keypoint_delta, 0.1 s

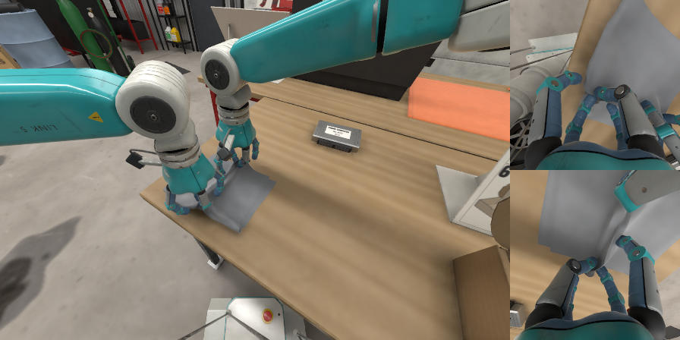R -41 306 300, 0 100 0, -61 0 79, 0, tips 0 -4 123, 47 0 128, 0 10 123, -48 0 128. L -113 307 191, -1 100 -1, -62 0 79, 0, tips 0 7 121, 34 0 124, 0 -5 120, -36 0 125. Base. Head 0 48. Camera 1149, 0 74 67, 100 0 0

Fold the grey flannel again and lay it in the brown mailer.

R501497499496501504502501497t500515490i496500500m500480487r504500500 L499497500498501504504501497t500493496i499500500m500512492r503500499 B500500500
